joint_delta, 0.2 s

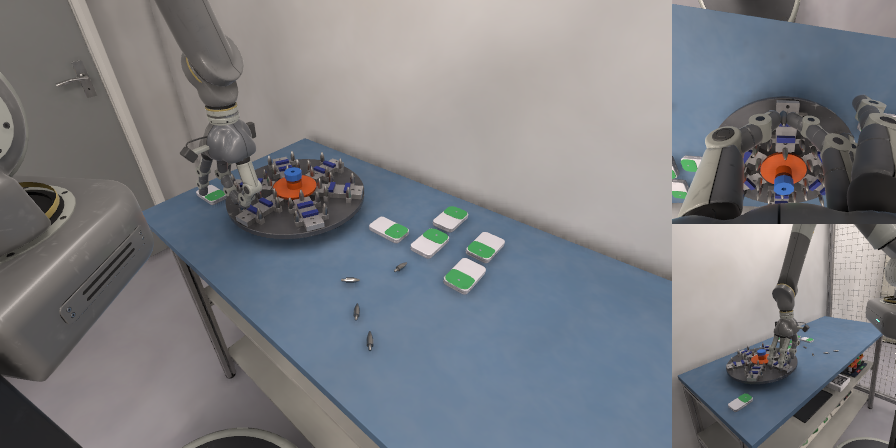R joints 2 35 -4 125 4 25 -81, 476 -33 125, -3 3 -100, 51 86 1, 5, tips 0 -16 175, 30 97 175, 0 13 177, -30 96 176. Torso joints 941. Base. Camera -147 -376 556, 78 16 -61, 17 -98 -5

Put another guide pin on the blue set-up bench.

R580481520497479582422495t500520490i500497501m500468482r500499501
